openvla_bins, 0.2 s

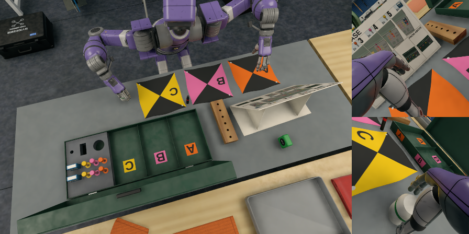R -306 -137 1110, 2 38 93, 71 64 -28, 76, tips 15 1 124, 24 92 126, 6 92 125, -10 40 66. L 442 -312 1057, 2 38 93, -9 -92 38, 96, tips 15 12 123, 21 -106 124, 4 -106 125, -13 -107 122. Base. Camera 1022, -2 -38 -93

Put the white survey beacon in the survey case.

128 128 129 128 128 128 180 128 129 128 128 128 128 128 127 128 128 128 128 128 128 128 128 128 128 255 128 128 128 128 128 128 128 128 128 128 128 128 128 128 128
